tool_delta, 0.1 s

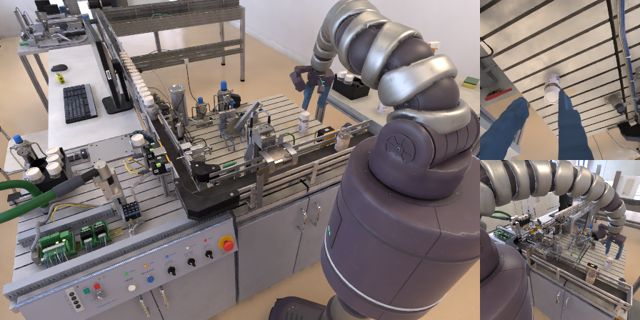R 298 655 1158, -6 96 26, -98 -1 -21, 60. Camera 1604, 0 64 76, 100 1 0

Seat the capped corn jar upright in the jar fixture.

R488500531501496500500
